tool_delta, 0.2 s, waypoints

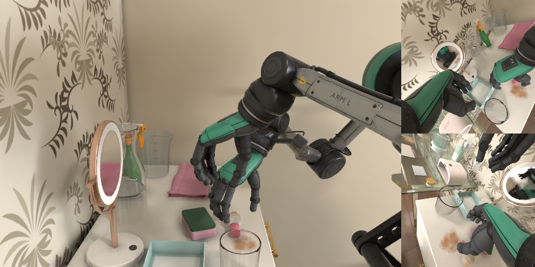R 88 378 648, 2 100 -3, -83 0 -55, 66, tips 15 6 124, 21 87 125, 4 87 125, -12 88 122, -27 90 109. L 44 248 546, 0 100 1, 87 1 -49, 26, tips 15 -26 124, 21 -67 125, 4 -67 125, -12 -68 122, -27 -69 109. Camera 472, 0 29 96, 100 0 0

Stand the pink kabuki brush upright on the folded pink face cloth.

R492496502498506510488t500507500i500494500m500495500r500492500l500493501 L500500500500500500499t500500500m500501500r500500500l499500500
